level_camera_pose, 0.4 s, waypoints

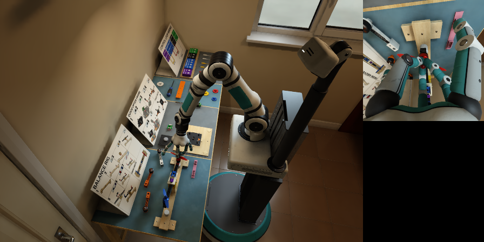R -2 1259 825, -7 94 -33, 34 -28 -90, 6, tips 0 -8 144, 89 -29 145, 8 -2 143, -11 11 148, -89 -29 145. Base. Camera 1378, 1 76 65, 100 -1 0
R499815456493594467534472410006t500500500i500500500m500500500r500500500l500500500 B500500500

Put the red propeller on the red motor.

R499814455493594467533471410006t500499500m500501500r500501500 B499500500
